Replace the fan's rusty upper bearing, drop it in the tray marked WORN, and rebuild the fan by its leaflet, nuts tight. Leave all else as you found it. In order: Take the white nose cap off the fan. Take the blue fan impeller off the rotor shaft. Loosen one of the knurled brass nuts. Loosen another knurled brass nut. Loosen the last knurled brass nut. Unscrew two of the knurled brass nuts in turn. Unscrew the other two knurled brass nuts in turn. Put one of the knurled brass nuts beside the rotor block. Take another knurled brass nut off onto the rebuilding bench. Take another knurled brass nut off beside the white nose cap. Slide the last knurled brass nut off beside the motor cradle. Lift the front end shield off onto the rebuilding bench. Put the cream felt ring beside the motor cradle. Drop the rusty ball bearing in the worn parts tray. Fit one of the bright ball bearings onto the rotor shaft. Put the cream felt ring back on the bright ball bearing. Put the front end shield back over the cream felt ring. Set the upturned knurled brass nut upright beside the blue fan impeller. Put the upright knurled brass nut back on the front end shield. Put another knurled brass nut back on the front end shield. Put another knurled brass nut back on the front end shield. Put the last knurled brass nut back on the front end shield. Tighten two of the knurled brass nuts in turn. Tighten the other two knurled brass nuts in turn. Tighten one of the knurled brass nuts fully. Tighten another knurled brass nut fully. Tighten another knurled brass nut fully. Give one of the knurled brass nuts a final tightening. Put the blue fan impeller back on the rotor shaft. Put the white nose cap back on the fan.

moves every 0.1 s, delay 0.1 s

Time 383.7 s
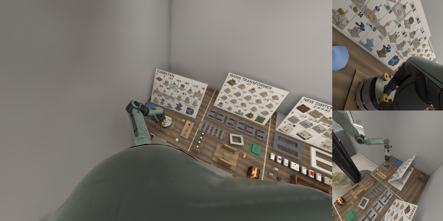C558 R488724367528591471579495561006t519539648i521575650m508554577r486551568e479656282 E483557

Rt502509498i501490497m500500499
Rt501504499i500494498
R499499500t501505499i501493498m500499501r500499501
R499498500t501506498i501492498
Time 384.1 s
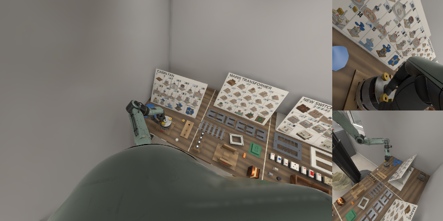C558 R488724367528591471579495561007t520539648i521575650m508554576r486552568e479656282 E483557

Rt501504499i501494499
Rt501505498i501493498m500500501r500500501
Rt501506498i501491497
Rt501508498i501490497m500501500r500501500
Rt501509498i501489497m500501499r500501499
R500499500t501511498i502488497
R500500500t501508498i501491498m500500499
